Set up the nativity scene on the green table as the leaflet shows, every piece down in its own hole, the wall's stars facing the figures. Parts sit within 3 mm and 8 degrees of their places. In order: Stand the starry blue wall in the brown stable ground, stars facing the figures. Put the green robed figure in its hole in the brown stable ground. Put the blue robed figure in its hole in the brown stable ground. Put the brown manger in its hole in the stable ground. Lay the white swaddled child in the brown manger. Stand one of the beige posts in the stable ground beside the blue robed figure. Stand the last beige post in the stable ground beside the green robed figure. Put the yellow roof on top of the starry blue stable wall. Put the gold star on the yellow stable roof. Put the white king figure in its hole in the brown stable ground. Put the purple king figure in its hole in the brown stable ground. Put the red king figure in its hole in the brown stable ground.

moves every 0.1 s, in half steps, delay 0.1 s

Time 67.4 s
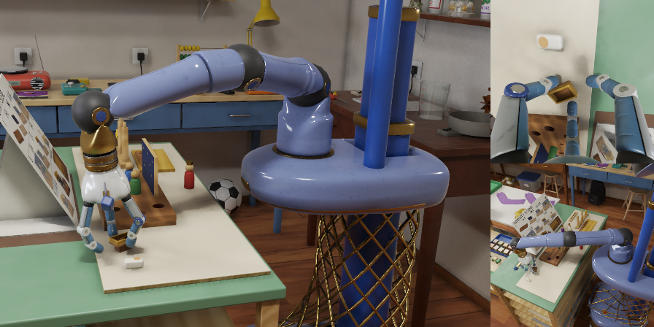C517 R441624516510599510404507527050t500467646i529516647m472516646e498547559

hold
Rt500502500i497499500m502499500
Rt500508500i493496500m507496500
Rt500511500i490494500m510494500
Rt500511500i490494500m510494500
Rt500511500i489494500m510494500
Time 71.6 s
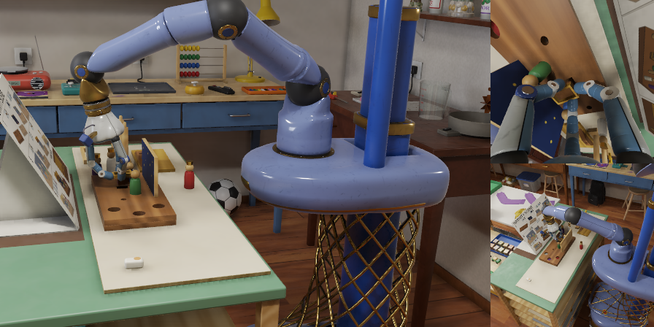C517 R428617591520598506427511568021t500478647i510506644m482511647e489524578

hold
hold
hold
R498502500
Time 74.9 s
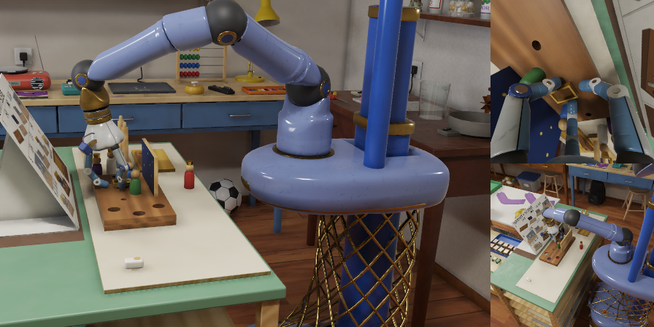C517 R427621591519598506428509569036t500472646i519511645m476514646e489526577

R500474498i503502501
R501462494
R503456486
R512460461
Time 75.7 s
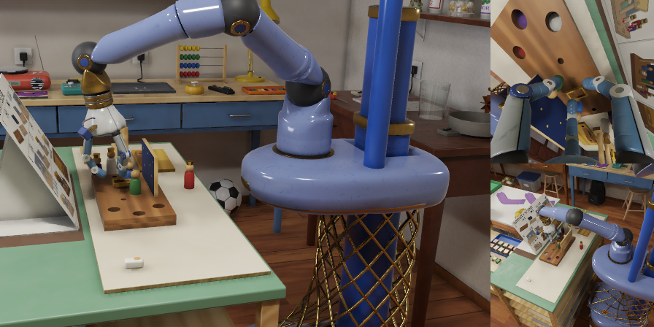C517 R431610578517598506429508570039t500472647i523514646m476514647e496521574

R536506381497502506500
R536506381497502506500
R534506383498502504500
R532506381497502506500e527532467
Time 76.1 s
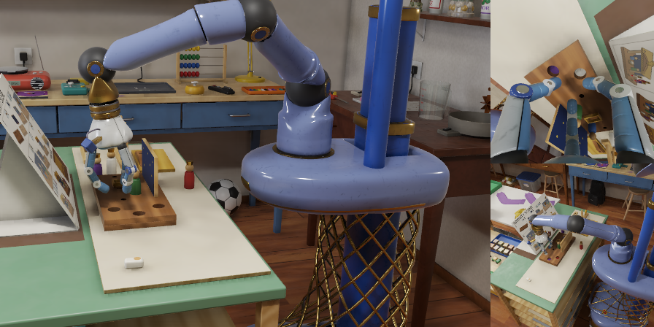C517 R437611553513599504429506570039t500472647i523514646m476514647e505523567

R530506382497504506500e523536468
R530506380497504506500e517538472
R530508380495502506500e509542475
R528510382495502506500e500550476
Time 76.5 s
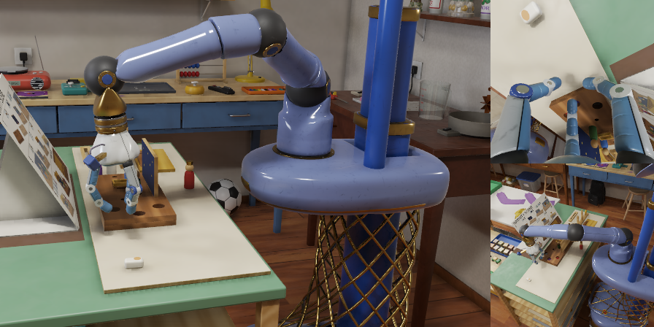C517 R444612528509599504431504572039t500472647i523514646m476514647e509531560

R525512390495502506500e490556481
R523516408
R519522432498502504500
R510524463
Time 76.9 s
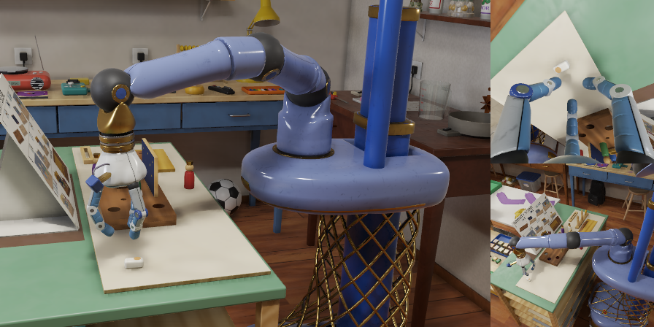C517 R449615506506600502431502573039t500472647i523514646m476514647e507542556

R503524486
R500514496
hold
hold
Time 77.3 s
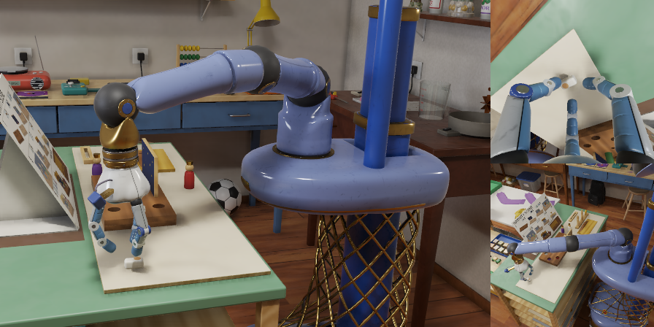C517 R451619501505600502432502573039t500472647i523514646m476514647e506547555

hold
R498506502498500500500
R498516502
R500524502
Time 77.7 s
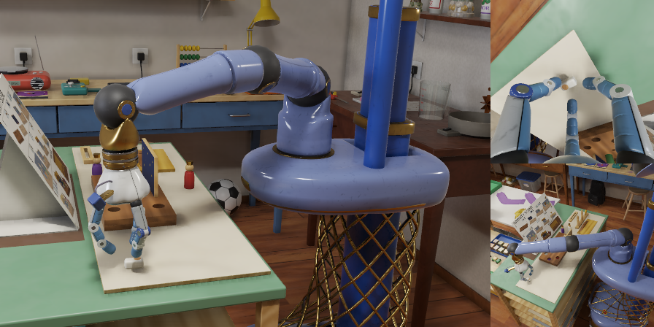C517 R450620501505600501432503573039t500472647i523514646m476514647e506547555

R502528502
R502526500
R500520500
R500510502
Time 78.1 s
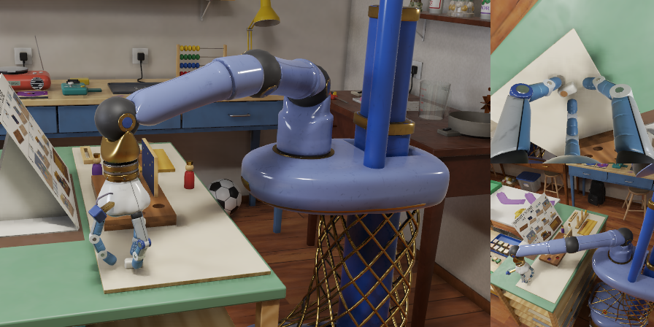C517 R451626501505600501432503573039t500472647i523514646m476514647e506549554

R500504502
hold
hold
Rt500503500i498499501m503499500
Rt500509500i494496501m508496500
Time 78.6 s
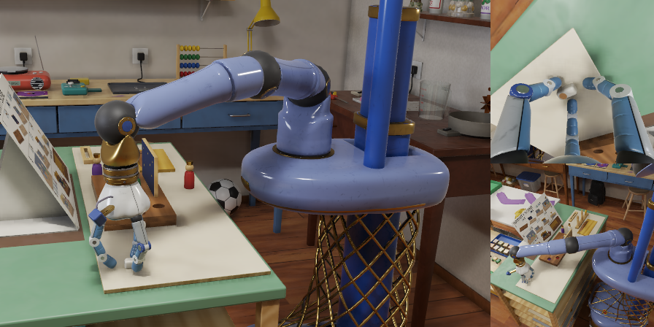C517 R451627501505600501432503573039t500472647i523514646m476514647e507550554

Rt500512500i490494500m511494500
Rt500512500i489493500m511493500
Rt500504499i494497498m505497498
Rt500505497i493496496m507495495
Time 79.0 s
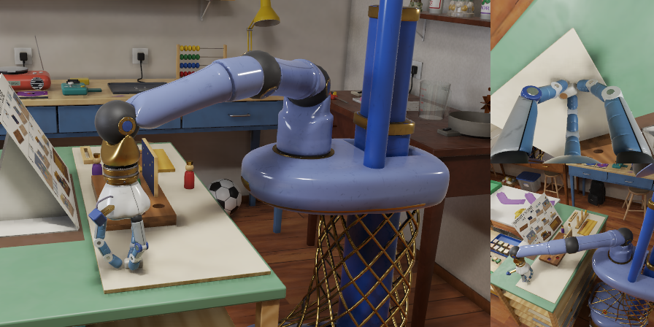C517 R451627501505600501432503573017t500483648i513507647m485510648e507550554

Rt500508495i492495494m510493493
hold
Rt500506497i496498498m507494496
Rt500505498i498499499m505494497
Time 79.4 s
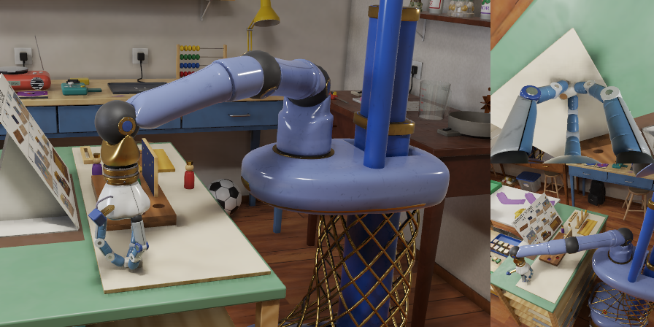C517 R451627501505600501432503573015t500484646i511506644m486510646e507550554

hold
hold
R498490504
R497482512
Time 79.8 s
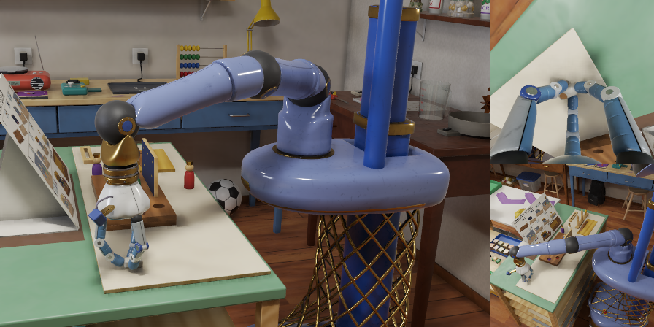C517 R450627501505600501432503573015t500483646i511506645m486509646e507550554

R491472533
R486466557500498498500
R480462584e519438512
R478464600502496498500t500507496i496498498m506492496e516438518
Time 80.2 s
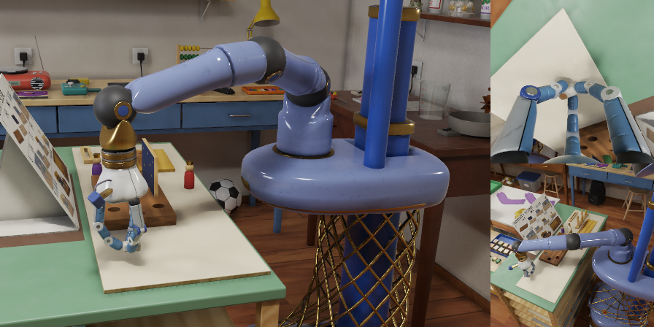C517 R448621509505600500431503573015t500483646i511506645m486509646e509542555

R475464610502496498500t500508496i495498497m507492495e508440523
R470466616502498496500i495497497m507491495e499444528
R470468616502498496500e493450529
R472470616504496496500i496498498
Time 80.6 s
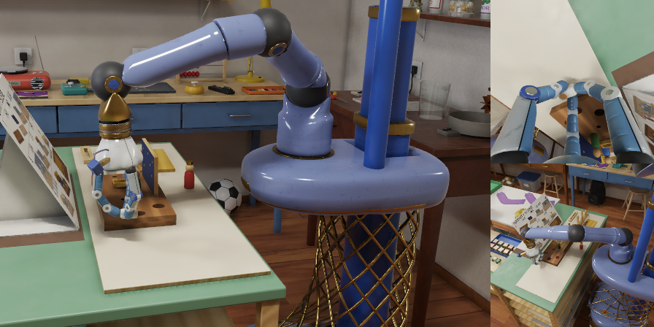C517 R443614532507600501430504571015t500483646i511506644m486509646e511529560

R473472612
R471474610502498496500
R473476610502498496500
R473478614504496496500e477476532
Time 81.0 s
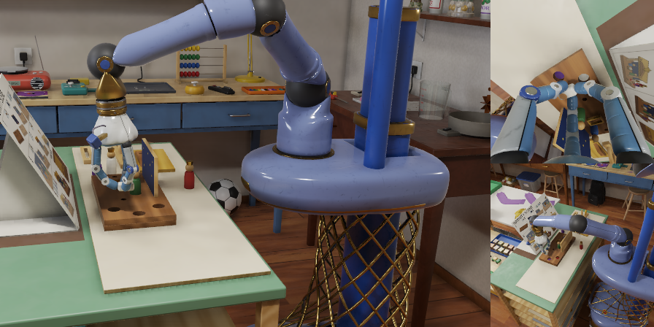C517 R438608555509600501429505570015t500483646i511506644m486509646e508520567

R471480614e473482529
R471486610502498496500e469488531
R474494596e469492529
R480502582502498498500t500506498i500500501m505493497e472498523
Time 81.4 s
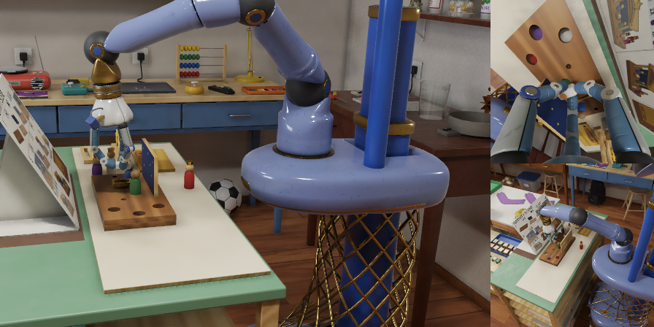C517 R432605581511599503427506569015t500483646i511506644m486509646e501515576

R484512561t500506497i500499500
R488524545502498498500
R491536525
R497544514
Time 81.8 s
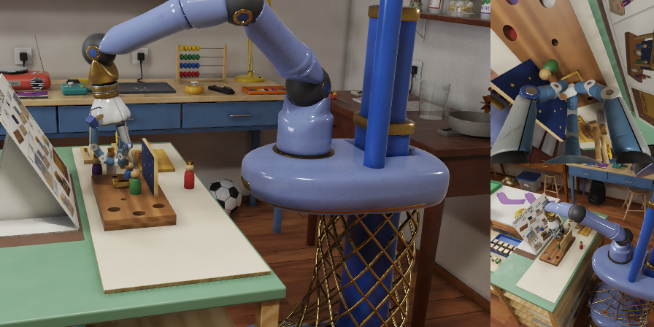C517 R429608590512599504427506568015t500483646i511507645m485509646e497516578

R500540504
R500530502
R500516500
hold
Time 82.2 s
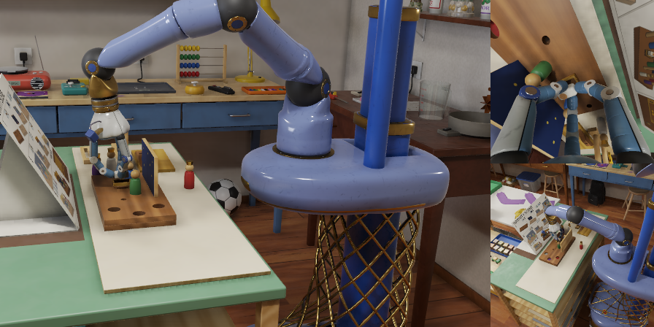C517 R429616592512599504427506568015t500483646i511507645m485509646e494519578

hold
hold
R500500500i499500500
R502502500
R502506500500498500500
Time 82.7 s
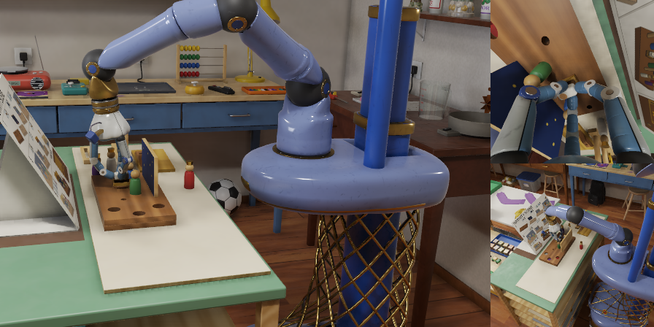C517 R429616591512599504427506568016t500483646i512507645m485509646e494519578

R500508500
R500508500
R500508500
R502508500t500507497i499499499m506492496
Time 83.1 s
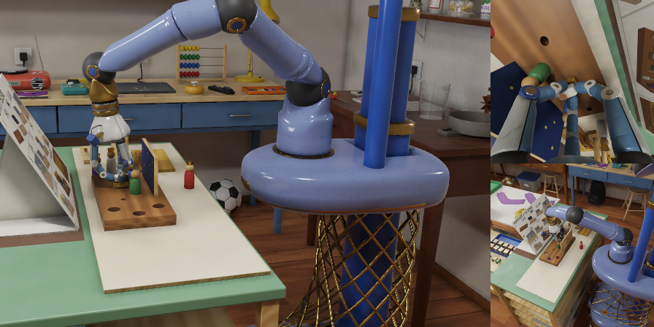C517 R429618591512599504426506567016t500483646i511507645m485509646e494520577

R500500500m506491496
Rt500508497i499498500m507491495
hold
hold
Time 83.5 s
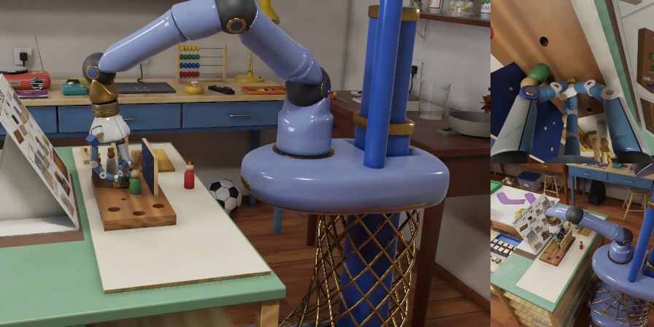C517 R429618591512599504426506567015t500483646i511506645m485509646e493520577

Rt500508496
hold
hold
R502496500
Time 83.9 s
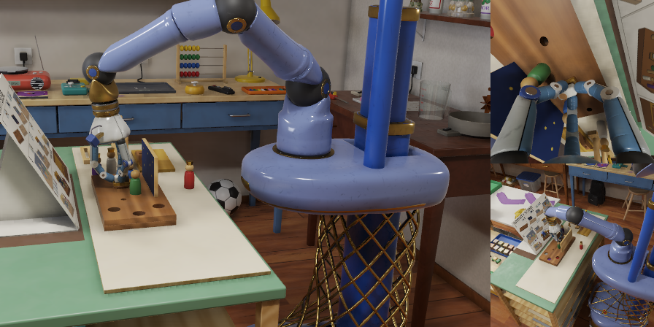C517 R429618591512599504426506567015t500483646i511506645m485509646e493520577

R502492500
R502490502
R502494502500498500500
R502502502
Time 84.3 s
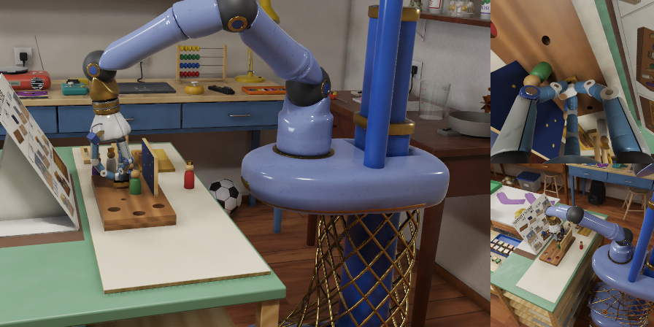C517 R429617592512599504426506567015t500483646i511506645m485509646e494519578

R500508500
R500510500
R500510500
R500512500
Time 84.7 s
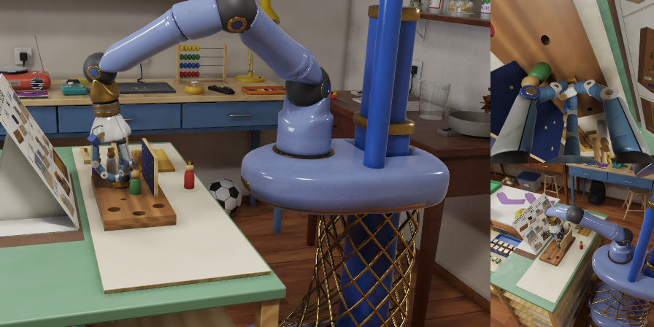C517 R429618592512599504425506566015t500483646i511506645m485509646e494520578

R500498500t500509496i498499500m508490495
hold
hold
Ri498499499m509490494
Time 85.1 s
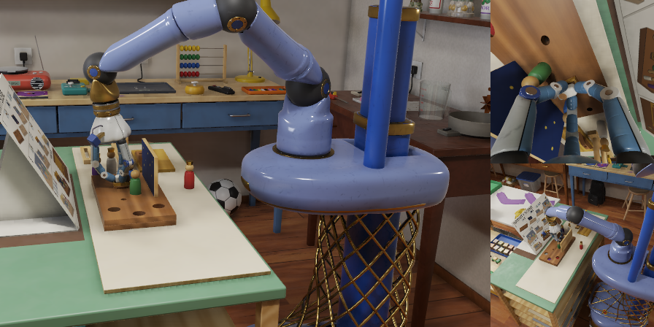C517 R429618591512599504425506566015t500483646i511506645m485508646e494520578

hold
hold
R500498500
R500494500
R500492500
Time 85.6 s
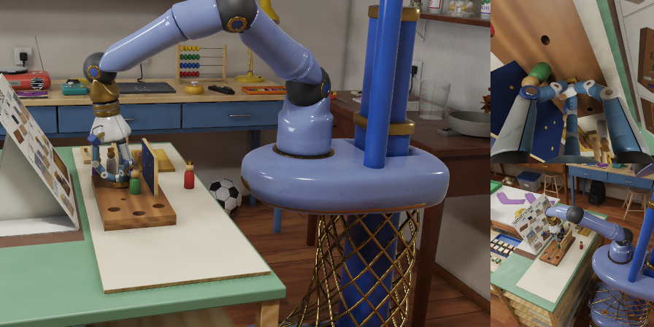C517 R429618592512599504425506566015t500483646i511506645m485508646e494520578

R498496500
R498500498500498500500
R498506500
R500508500
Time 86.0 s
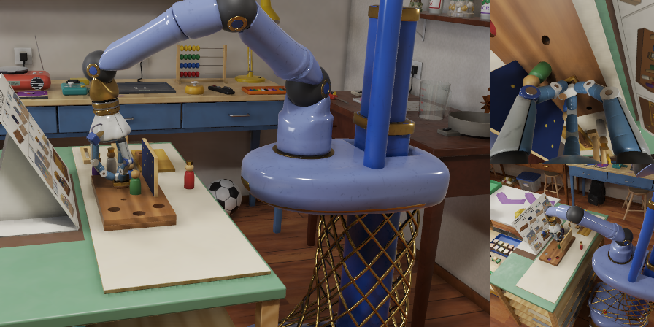C517 R429617591512599504425506566015t500483646i511506645m485508646e494519578

R500508500
R500510500
R500500500
hold
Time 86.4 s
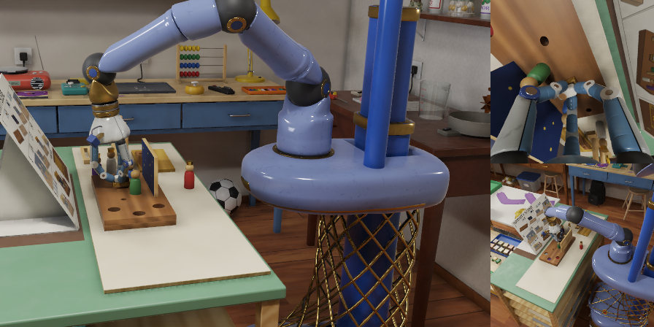C517 R429618591512599504425506566015t500483646i511506644m485508646e493520578

hold
hold
hold
hold
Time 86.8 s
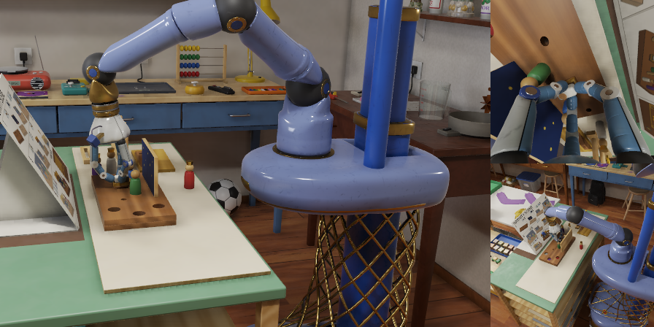C517 R429618591512599504425506566015t500483646i511506645m485508646e493520578

hold
R500496500
R502492500
R502492502
R504496504
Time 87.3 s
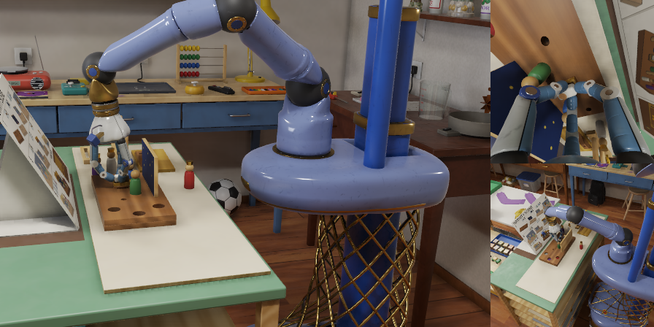C517 R429617591512599505425506566015t500483646i511506645m485508646e494519578

R502502502500498500500i499498500m508491495
R500506500
R500510500
R500510500
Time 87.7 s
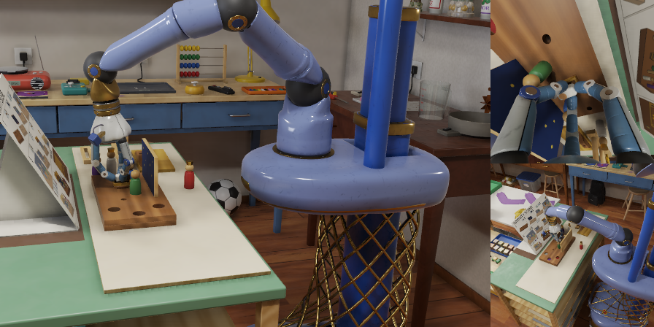C517 R429618592512599505424506565015t500483646i511506645m485508646e494519578

R500498500
hold
hold
hold
